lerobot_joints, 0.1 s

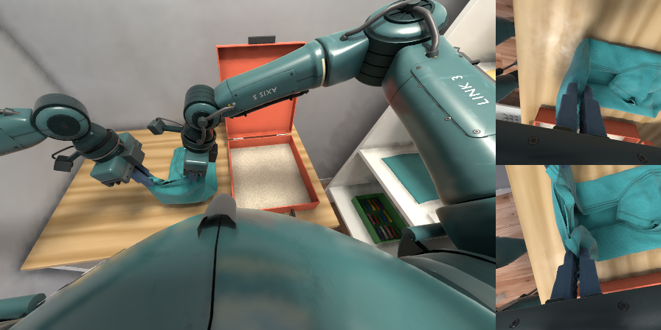R joints 102 8 -107 102 -82 54 1, 367 103 164, 0 32 -95, 100 0 0, 5. L joints 90 66 -96 125 93 -76 -33, 366 221 160, 0 -19 -98, 100 0 0, 5. Torso joints 415. Base. Camera 102 -10 534, 60 -8 -80, -13 -99 0
{"right_j1.pos": 101.7, "right_j2.pos": 7.8, "right_j3.pos": -106.9, "right_j4.pos": 102.1, "right_j5.pos": -81.8, "right_j6.pos": 53.9, "right_j7.pos": 1.3, "right_grip.pos": 5, "left_j1.pos": 90.3, "left_j2.pos": 66.3, "left_j3.pos": -95.5, "left_j4.pos": 124.5, "left_j5.pos": 93.1, "left_j6.pos": -76.2, "left_j7.pos": -32.9, "left_grip.pos": 5, "t1.pos": 414.7, "forward.pos": 0.0, "left.pos": 0.0, "turn_left.pos": 0.0}

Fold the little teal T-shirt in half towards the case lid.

{"right_j1.pos": 102.2, "right_j2.pos": 7.2, "right_j3.pos": -106.3, "right_j4.pos": 98.8, "right_j5.pos": -80.3, "right_j6.pos": 56.1, "right_j7.pos": -1.1, "right_grip.pos": 4, "left_j1.pos": 90.8, "left_j2.pos": 65.1, "left_j3.pos": -94.3, "left_j4.pos": 121.6, "left_j5.pos": 94.2, "left_j6.pos": -76.4, "left_j7.pos": -34.2, "left_grip.pos": 6, "t1.pos": 414.7, "forward.pos": 0.0, "left.pos": 0.0, "turn_left.pos": 0.0}
